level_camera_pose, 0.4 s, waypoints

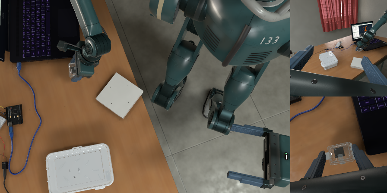R -246 957 355, -53 85 -6, -10 0 100, 60. L 209 682 54, -97 7 21, 22 32 92, 110. Camera 1757, 0 97 26, 100 0 0
R439739339447585494490500600060 L552671264403507521522532592110

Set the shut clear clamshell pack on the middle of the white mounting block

R455734330448585495490500599056
